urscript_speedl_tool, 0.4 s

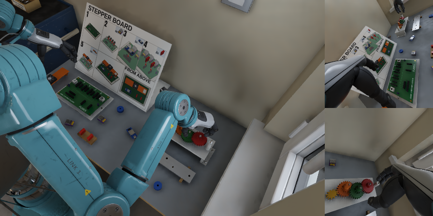R 158 639 362, 0 100 1, 98 0 18, 52, tips 15 13 124, 21 81 125, 4 80 125. L -346 606 625, 0 100 0, -95 0 -31, 96, tips 15 12 123, 21 -106 124, 4 -106 125. Base. Camera 786, 6 81 58, 100 -7 0

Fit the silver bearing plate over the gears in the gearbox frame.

speedl(in_tool([-0.012, -0.031, -0.005, 0.01, -0.01, 0.65]), a=5) # right
rq_move(103) # right
set_thumb([0.000, -0.004, 0.000]) # right
set_index([0.000, 0.006, 0.000]) # right
set_middle([0.000, 0.003, 0.000]) # right
speedl(in_tool([0.000, 0.000, 0.000, 0.00, 0.00, 0.00]), a=5) # left
rq_move(0) # left
set_thumb([0.000, 0.000, 0.000]) # left
set_index([0.000, 0.000, 0.000]) # left
set_middle([0.000, 0.000, 0.000]) # left
set_base([0.000, 0.000, 0.000])
